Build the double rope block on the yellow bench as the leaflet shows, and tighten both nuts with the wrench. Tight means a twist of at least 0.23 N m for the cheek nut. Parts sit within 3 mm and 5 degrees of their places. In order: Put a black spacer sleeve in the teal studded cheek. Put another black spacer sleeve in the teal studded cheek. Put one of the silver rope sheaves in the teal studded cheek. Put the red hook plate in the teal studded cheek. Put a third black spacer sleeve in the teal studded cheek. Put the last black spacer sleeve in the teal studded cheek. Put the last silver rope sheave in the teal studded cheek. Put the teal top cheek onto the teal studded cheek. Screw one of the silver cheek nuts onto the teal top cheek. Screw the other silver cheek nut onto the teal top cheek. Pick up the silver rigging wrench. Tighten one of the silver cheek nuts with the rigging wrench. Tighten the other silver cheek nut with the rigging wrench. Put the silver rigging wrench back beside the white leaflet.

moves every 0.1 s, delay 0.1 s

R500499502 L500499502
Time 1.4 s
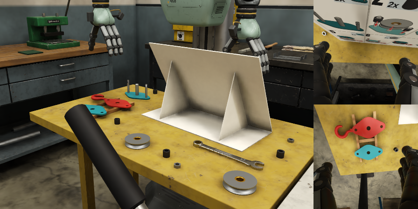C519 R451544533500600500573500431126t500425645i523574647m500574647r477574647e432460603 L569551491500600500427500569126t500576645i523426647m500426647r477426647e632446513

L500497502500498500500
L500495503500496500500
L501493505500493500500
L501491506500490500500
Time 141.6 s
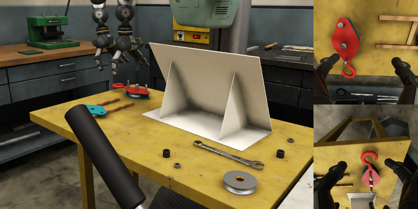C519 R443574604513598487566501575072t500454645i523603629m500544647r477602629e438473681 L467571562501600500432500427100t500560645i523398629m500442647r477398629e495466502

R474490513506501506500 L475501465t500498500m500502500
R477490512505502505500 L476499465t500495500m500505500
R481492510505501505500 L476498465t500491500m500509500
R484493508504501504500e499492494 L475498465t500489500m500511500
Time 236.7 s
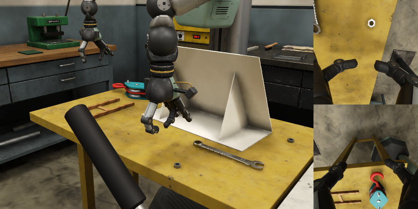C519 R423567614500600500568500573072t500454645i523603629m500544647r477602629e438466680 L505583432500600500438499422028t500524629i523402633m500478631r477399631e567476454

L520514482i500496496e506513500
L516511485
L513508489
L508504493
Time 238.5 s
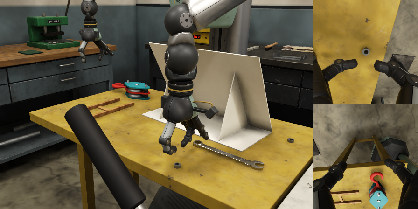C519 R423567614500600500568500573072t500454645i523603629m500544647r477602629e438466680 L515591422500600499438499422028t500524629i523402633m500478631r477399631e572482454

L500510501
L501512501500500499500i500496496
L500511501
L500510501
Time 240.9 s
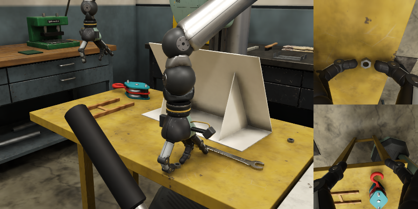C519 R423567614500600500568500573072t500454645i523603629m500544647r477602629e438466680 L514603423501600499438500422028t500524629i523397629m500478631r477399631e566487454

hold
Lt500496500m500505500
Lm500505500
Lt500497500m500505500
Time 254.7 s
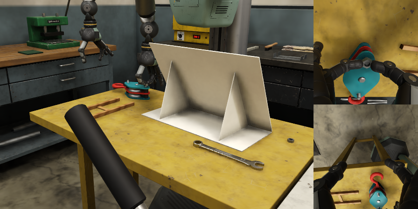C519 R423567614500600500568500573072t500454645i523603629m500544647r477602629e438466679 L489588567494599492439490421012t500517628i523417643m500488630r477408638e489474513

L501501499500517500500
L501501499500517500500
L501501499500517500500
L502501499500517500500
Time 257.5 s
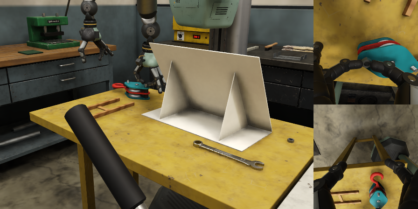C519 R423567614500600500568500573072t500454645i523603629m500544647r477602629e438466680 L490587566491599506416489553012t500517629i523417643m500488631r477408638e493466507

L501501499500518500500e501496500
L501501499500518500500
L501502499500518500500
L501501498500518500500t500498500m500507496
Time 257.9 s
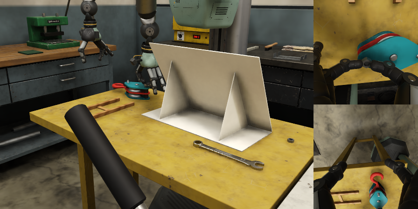C519 R423567614500600500568500573072t500454645i523603629m500544647r477602629e438467680 L490587566493599508434489574012t500517629i523417643m500488631r477408638e494464506

L501501498500519500500
L501501499499519500500
L501501499499518500500
L501501499500518500500e499496503
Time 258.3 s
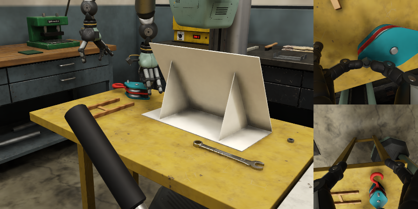C519 R423567614500600500568500573072t500454645i523603629m500544647r477602629e438466680 L489587566495599509457489590012t500517629i523417643m500488630r477408638e494462506

L501501499500518500500
L501502499500518500500e500503498
L501502499500519500500e502510492
L501501499500518500500
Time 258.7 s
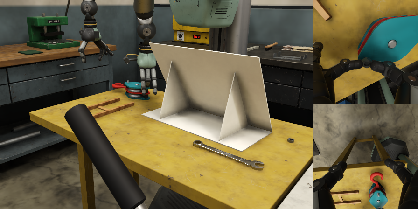C519 R423567614500600500568500573072t500454645i523603629m500544647r477602629e438466680 L489587566498599510483489598012t500517629i523417643m500488630r477408638e494461507

L501501499500518500500
L501502499499519500500
L501501499499518500500
L501501499500518500500
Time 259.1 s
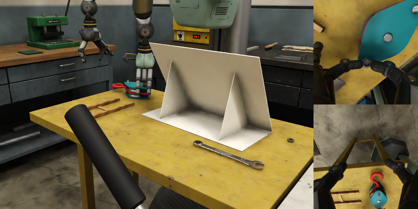C519 R423567614500600500568500573072t500454645i523603629m500544647r477602629e438467680 L489587566501599511511489599012t500517629i523417643m500488630r477408638e494462507

L501502499500519500500
L501501500500518500500
L501501500500518500500e498503503
L501501500499519500500e498508498
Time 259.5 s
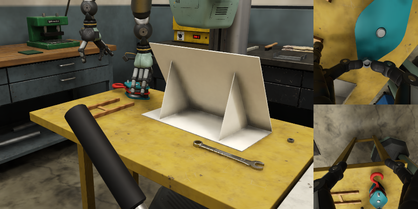C519 R423567614500600500568500573072t500454645i523603629m500544647r477602629e438467680 L489587566504599510538489592012t500517629i523417643m500488630r477408638e493460509

L501501499500518500500
L501501499500518500500
L501501499500518500500
L501501499499518500500
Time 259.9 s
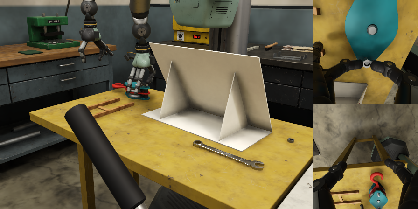C519 R423567614500600500568500573072t500454645i523603629m500544647r477602629e438466680 L489587566506599509562489578012t500517629i523417643m500488630r477408638e493461509

L502501499499519500500
L501501499500519500500
L501501499500518500500
L501501499500518500500
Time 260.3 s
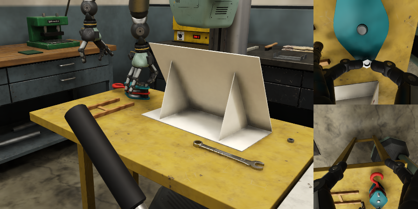C519 R423567614500600500568500573072t500454645i523603629m500544647r477602629e438466680 L488587566509599506581489557012t500517629i523417643m500488630r477408638e492459513

L501501499500517500500
L501501499500514501500
L501501498500511501500
hold
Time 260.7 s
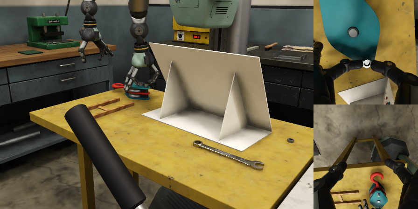C519 R423567614500600500568500573072t500454645i523603629m500544647r477602629e438466680 L488588566510599504593489536012t500517629i523417643m500488630r477408638e491458516

hold
L501501498
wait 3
Lm500505498
Lt500499500m500502499
Lt500501500m500499500
hold
Lt500502500m500499500
L501500499m500499500
Lt500504500m500497500
Lt500508502i500493496m500492500r500496497
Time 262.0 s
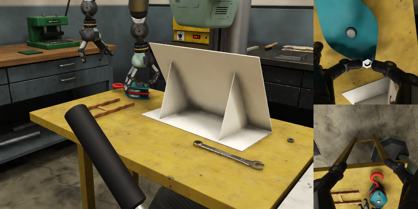C519 R423567614500600500568500573072t500454645i523603629m500544647r477602629e438466680 L488588566510599504594490531015t500519629i523417643m500487630r477408638e491457517

Lt500510501i500488493m500490500r500494495
Lt500506500i500485490r500495496
Lt500501499i500488491r500496497
Li500491493r500495496
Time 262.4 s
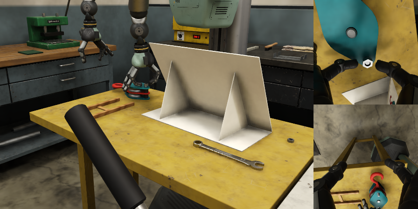C519 R423567614500600500568500573072t500454645i523603629m500544647r477602629e438466680 L488588566510599503594490531031t500527629i523407637m500478630r477406636e491457517

Lr500496497
Li500497497r500496496
Li500499499r500496496
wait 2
L502497500499501501500r500496497
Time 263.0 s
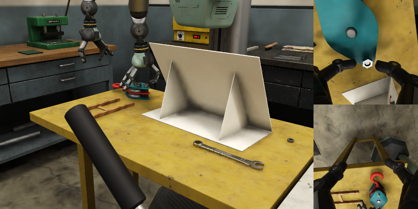C519 R423567614500600500568500573072t500454645i523603629m500544647r477602629e438466680 L488588566510599503594490531032t500526628i523398629m500476630r477403634e491457517

L502494500499501503500
L503492500499500505500
L504491500498500505500r500496496
L503491500498500505500r500496497
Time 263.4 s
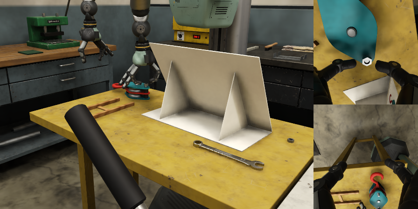C519 R423567614500600500568500573072t500454645i523603629m500544647r477602629e438466680 L488586566506600502595494531032t500526628i523398629m500476630r477401632e492455518

L502493500499500504500
hold
hold
hold
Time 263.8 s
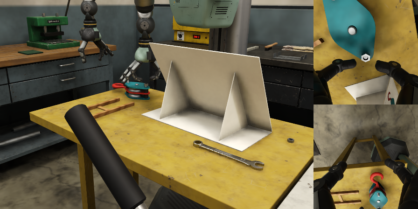C519 R423567614500600500568500573072t500454645i523603629m500544647r477602629e438466680 L489583566500600500595500531032t500526628i523398629m500476630r477398630e492452519

Lt500502503m500498503
Lt500511511m500487511
Lt500529518m500469517
Lt500539515m500462514
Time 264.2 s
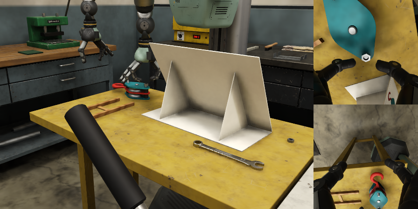C519 R423567614500600500568500573072t500454645i523603629m500544647r477602629e438466680 L489583566500600500595500531038t500528632i523398629m500473634r477397629e492453519

Lt500539507m500467506
Lm500478500
Lt500514498m500488499
Lm500494499
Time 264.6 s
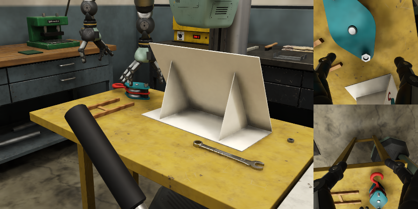C519 R423567614500600500568500573072t500454645i523603629m500544647r477602629e438466680 L489583566500600500595499531121t500570647i523398629m500432648r477397629e492453519

Lt500502499
L501499500500494500500t500498500m500504500
L501499500500483500500t500494500m500507500
L501500499500470500500t500491500m500510500e500505496
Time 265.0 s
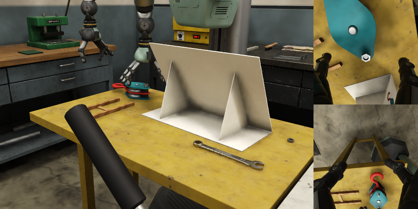C519 R423567614500600500568500573072t500454645i523603629m500544647r477602629e438466680 L489583566501600500594499534126t500574645i523398629m500427647r477397629e492453519

L501500499500457500500t500490499m500510499
L502499500500449501500t500491499m500510499
L502499500500447501500t500492499m500510499
L502500500500448500500t500493500m500511500
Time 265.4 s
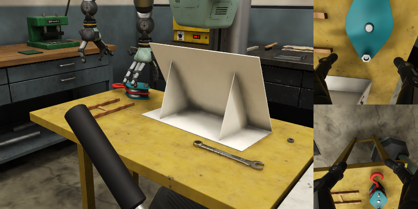C519 R423567614500600500568500573072t500454645i523603629m500544647r477602629e438466680 L489583566500600500557500582106t500563645i523398629m500440647r477397629e492456515

L501499500500448500500t500494500m500511500
L501499500500448500500t500493500m500512500e500510493
L501500499499447500500t500492500m500512500
L501500500499447500500t500492499m500512500
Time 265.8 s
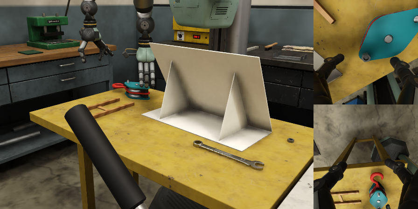C519 R423567614500600500568500573072t500454645i523603629m500544647r477602629e438466680 L489583566500600500481500598086t500556645i523398629m500453646r477397629e492461511

L501500500500448501500t500491499m500512500
L501500499500447501500t500491500m500512500
L502500499500447500500t500491500m500512500e501510493
L501499500500448500500t500491500m500511500
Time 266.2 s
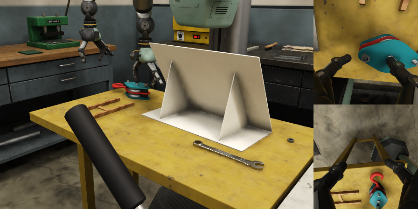C519 R423567614500600500568500573072t500454645i523603629m500544647r477602629e438466680 L489583566500600500415500553063t500548645i523398629m500466646r477397629e493468507

L501499501500448500500t500491500m500505500
L501499500500447500500t500490500m500504500
L502499499500447501500t500489500e502510495
L502499499499448501500t500488500m500502500
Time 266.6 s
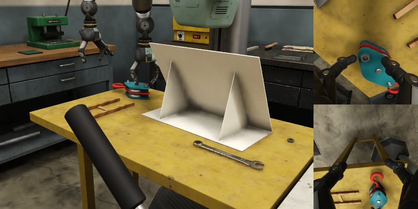C519 R423567614500600500568500573072t500454645i523603629m500544647r477602629e438466680 L489583567500600500403500475045t500538645i523398629m500475646r477397629e493473504

L502499500500447500500t500495500
L502500500500447500500t500497499i500502502m500507498r500502502
L501500499500447500500t500499500i500499500m500501500r500501500e502510496
L501499499500447500500t500495500m500499500r500500499
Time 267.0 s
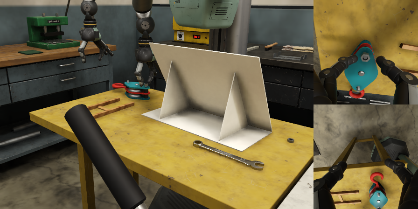C519 R423567614500600500568500573072t500454645i523603629m500544647r477602629e438467680 L489583567500600499451500413033t500529645i523398629m500478646r477397629e494477502

L501499500500448500500m500497501r500499499e500503499
Re498494496 L502499500500447500500t500500501m500499500e499495502
L502500500500447501500t500498499i500501501m500505499r500500501
L502500500500454501500t500499500i500499499m500499500r500500501
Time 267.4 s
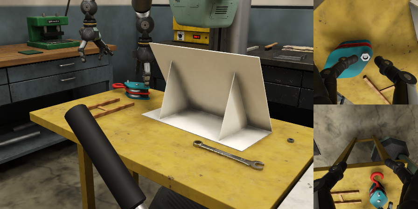C519 R423567614500600500568500573072t500454645i523603629m500544647r477602629e438466679 L488583567501600500530499405030t500526645i523398630m500478646r477397629e494478501

L501499499500463500500t500498500e501506497
Re499503499 L502499499500476500500m500497501
L502499500500490500500
hold
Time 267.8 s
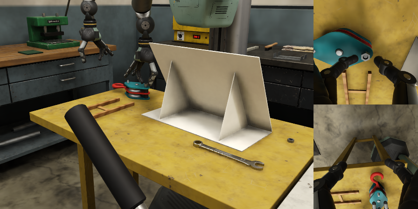C519 R423567614500600500568500573072t500454645i523603629m500544647r477602629e438466680 L489583566500600500576500435029t500525645i523399630m500478646r477398630e494481500

L501499500r500498498
hold
L501501499
L501502500
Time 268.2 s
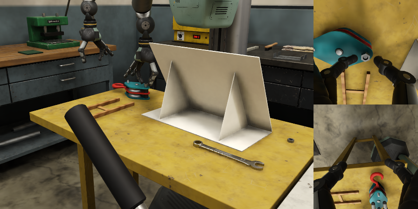C519 R423567614500600500568500573072t500454645i523603629m500544647r477602629e438467680 L489583566501600500577499436030t500524645i523399630m500477647r477399631e494481500

L501503500
L501503500
L501503500
L501503500
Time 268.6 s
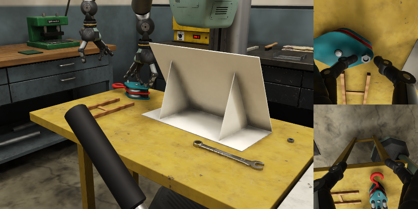C519 R423567614500600500568500573072t500454645i523603629m500544647r477602629e438467680 L488585567501600500577499436030t500524645i523399630m500477647r477399631e494482501

L502502499
hold
hold
L501500500
hold
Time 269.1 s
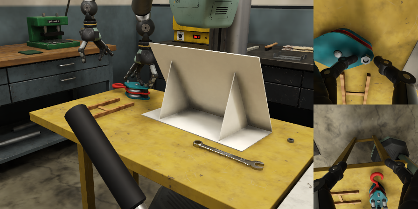C519 R423567614500600500568500573072t500454645i523603629m500544647r477602629e438467680 L488585567501600500577499436029t500524645i523399630m500477647r477399631e494483501

Lt500496500m500503500r500498498
Lt500495500m500505500
Lt500495500
Lt500495500m500505500r500498498
Lt500495500m500505500
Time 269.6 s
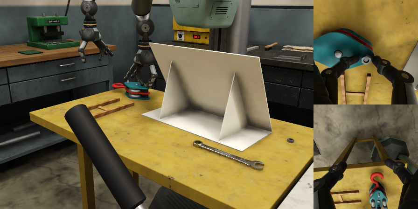C519 R423567614500600500568500573072t500454645i523603629m500544647r477602629e438467680 L488585567501600500577499436022t500521645i523399630m500480647r477399631e494483501

Lt500495500m500505500
Lt500497500m500505500
Lt500501500m500505500
Lt500497499i500499499m500503499
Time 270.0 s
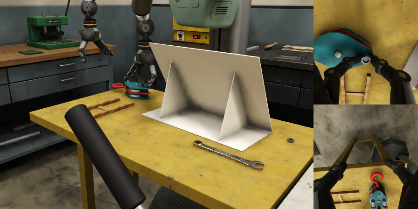C519 R423567614500600500568500573072t500454645i523603629m500544647r477602629e438467680 L488585567500600500577499436015t500518645i523399630m500485647r477400632e494483501

Lt500494498i500501501m500507497r500500499
Lt500492498i500505504m500507497r500503503
Li500506505m500507497r500505504
Lt500493498i500507505r500505504
Li500506505m500508497r500504503
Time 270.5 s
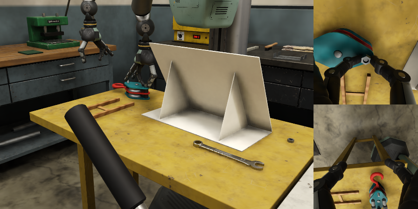C519 R423567614500600500568500573072t500454645i523603629m500544647r477602629e438467680 L488585567501600500577499436013t500516645i523403634m500486646r477404635e494483501

Li500505504r500504503
L501500500500505500500i500506504
L501500500500515500500i500502502
L501500500500528500500
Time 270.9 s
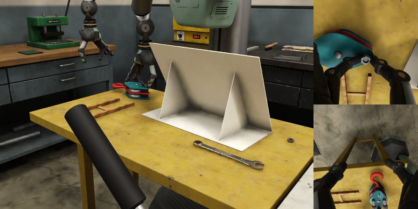C519 R423567614500600500568500573072t500454645i523603629m500544647r477602629e438467680 L488585567501600500573499431012t500516645i523410640m500486646r477408638e494483501

L501500500500540500500i500501500e498489502
L501499500500547500500
L501499500500549500500
L502499499501549500500i500504502
